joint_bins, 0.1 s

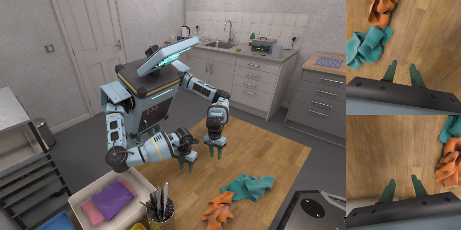R joints 90 36 -70 107 68 -99 -35, 486 -158 883, 7 0 -100, 98 18 7, 44. L joints 98 16 -78 88 65 -89 -15, 546 22 884, 18 -7 -98, -98 -10 -17, 35. Torso joints 422. Base. Camera 930 -661 1651, -61 58 -54, 71 70 -4

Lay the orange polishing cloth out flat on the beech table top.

128 128 132 131 126 125 128 101 128 128 133 131 124 124 128 81 121 128 128 128
